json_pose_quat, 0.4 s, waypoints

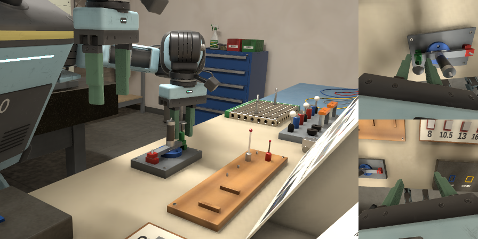R 440 -131 212, 0 0 -100, 0 -100 0, 70. L 469 171 62, 1 0 -100, -60 -80 -1, 32. Camera 696 -588 310, -29 92 -26, 95 31 4
{"right": {"position": [0.440, -0.131, 0.212], "rotation": [0.002, -1.000, 0.002, -0.001], "gripper": 0.070}, "left": {"position": [0.469, 0.171, 0.062], "rotation": [0.002, -0.950, 0.313, -0.003], "gripper": 0.032}}

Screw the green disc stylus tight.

{"left": {"position": [0.468, 0.170, 0.062], "rotation": [0.003, -0.993, 0.119, -0.002]}}
